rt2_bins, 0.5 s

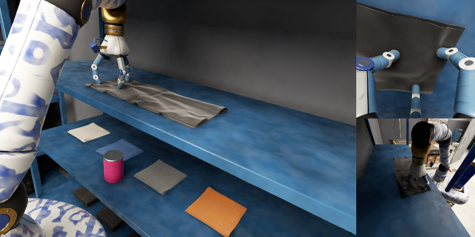R 192 461 1236, 0 0 -100, -49 87 0, 90, tips 0 -41 146, 43 26 147, -59 35 147. Camera 295 -276 1424, 15 91 -39, 99 -13 10

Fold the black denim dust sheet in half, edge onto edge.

0 128 128 137 135 122 128 80 128 128 128 128 128 128 128 128 128
